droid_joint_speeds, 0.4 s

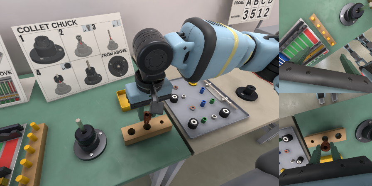R joints 126 37 -85 117 95 -95 80, 442 -134 896, 0 0 -100, 0 100 0, 29. L joints 132 54 -76 119 106 -106 -163, 429 241 986, 0 0 -100, -78 -62 0, 99. Torso joints 326. Base. Camera 217 -28 1230, 67 -24 -70, -34 -94 0

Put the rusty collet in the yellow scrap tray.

[0.02, -0.18, -0.05, -0.72, -0.06, -0.01, -0.54, 1.00, 0.00, 0.00, 0.00, 0.00, 0.00, 0.00, 0.00, 0.10, 0.002, 0.000, 0.000, 0.000]
